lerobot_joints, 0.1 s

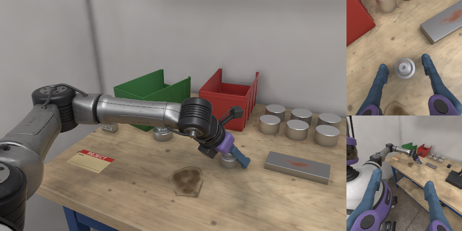R joints 83 34 -14 115 -60 86 23, 307 -121 422, 1 93 -36, 96 -11 -26, 100. L joints 73 81 -76 110 -128 68 64, 527 505 27, 56 29 -78, 46 -89 0, 80. Torso joints 182. Camera 214 -93 492, 23 86 -46, 96 -28 -4
{"right_j1.pos": 82.8, "right_j2.pos": 34.5, "right_j3.pos": -14.1, "right_j4.pos": 115.1, "right_j5.pos": -59.7, "right_j6.pos": 86.0, "right_j7.pos": 23.0, "right_grip.pos": 100, "left_j1.pos": 72.9, "left_j2.pos": 80.7, "left_j3.pos": -76.2, "left_j4.pos": 110.1, "left_j5.pos": -128.1, "left_j6.pos": 67.9, "left_j7.pos": 64.0, "left_grip.pos": 80, "t1.pos": 182.1}

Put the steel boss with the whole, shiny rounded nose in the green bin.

{"right_j1.pos": 82.7, "right_j2.pos": 34.5, "right_j3.pos": -14.1, "right_j4.pos": 115.2, "right_j5.pos": -59.7, "right_j6.pos": 86.0, "right_j7.pos": 23.0, "right_grip.pos": 100, "left_j1.pos": 72.9, "left_j2.pos": 80.7, "left_j3.pos": -76.2, "left_j4.pos": 110.1, "left_j5.pos": -128.1, "left_j6.pos": 67.9, "left_j7.pos": 64.0, "left_grip.pos": 40, "t1.pos": 182.1}
